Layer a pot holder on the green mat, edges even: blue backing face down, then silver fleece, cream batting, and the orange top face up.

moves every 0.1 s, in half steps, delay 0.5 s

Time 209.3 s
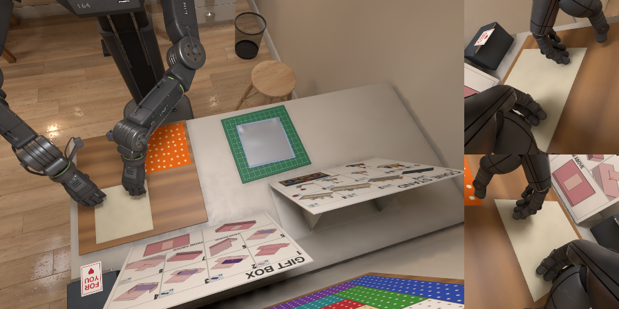C566 R406689300489599512571517431045t513511604i518568606m503568606r490568602l477570592e339632360 L437688309504599516524483596045t513490605i518432605m504432605r489431602l477430592e473638391

Rm500501500
hold
Ri500501500
Lm501499500
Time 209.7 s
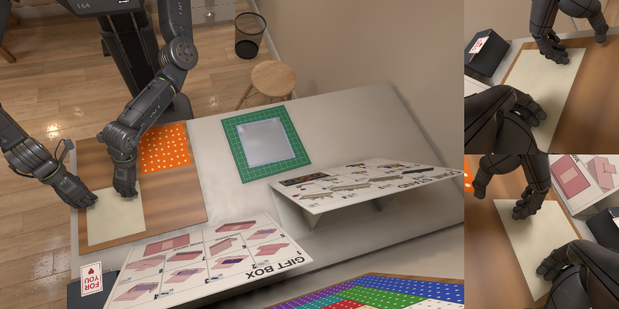C566 R400689299489599512571517431045t513511604i517568606m503568606r490568602l477570592e336632361 L431688307505599516524483596044t513490605i518432605m503433606r489431602l477430592e468637390

R501502504 L501502504
R499502511 L499502511m501498500
R497502518e487496503 L498500520
R494502528 L494500528m500499500
R492500535i500500501 L492502532
R490500539 L492502537
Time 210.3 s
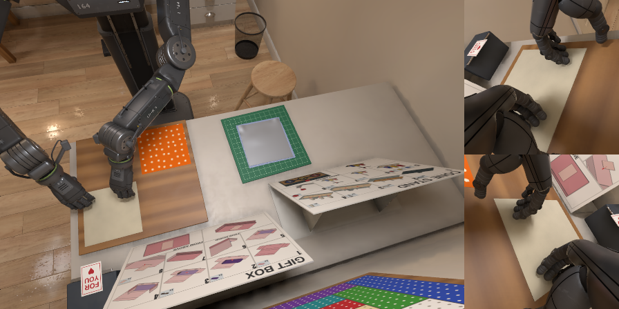C566 R399689298488599512571517431045t513511604i517567605m504568605r490568602l477570592e335632361 L429688307505599516524483596045t513490605i518432605m503432605r489431602l477430592e467636389

R490502542 L491502540
R488502543 L491502546i500501500m500501500
R489502544m500499500 L492502547e530510515
R489502547 L492502550i500502500e534500511
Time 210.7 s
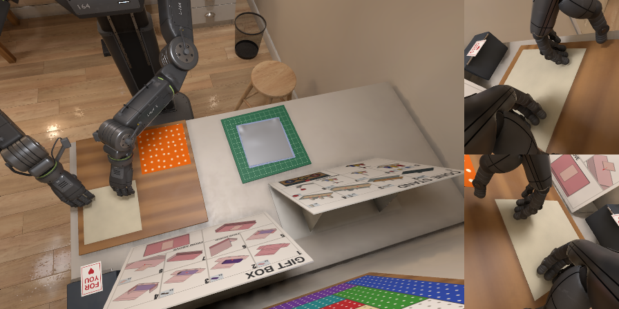C566 R398689300488599512570517431045t513511604i517568605m503569605r490568602l477570592e333631361 L429688309505599516524483596046t513490605i518430605m504431605r489431602l477430592e469637390

R487502551i501499500 L490502552e539492507
R487502554 L488502556m499501500e538490506
R487502557 L487500557e537486504
R487502557 L487502557i500501500e534486504
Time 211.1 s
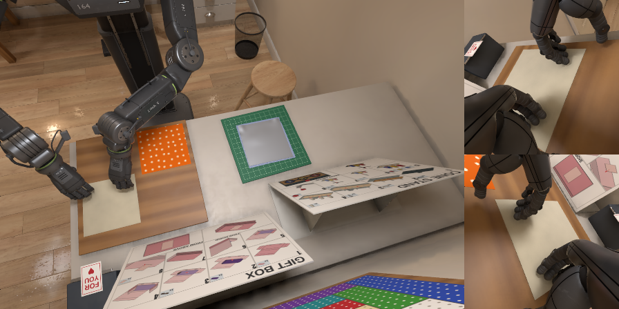C566 R396689306488599512570516431046t513511604i517569606m503569605r490568602l477570592e328631363 L427688315505599516524484596046t513489605i518430605m504431605r489431602l477430592e473640392

R487504557 L485502555
R485504555 L485502555e527490504
R487502557i500500499 L485502558m501500500e525488503
R485504558 L485502558
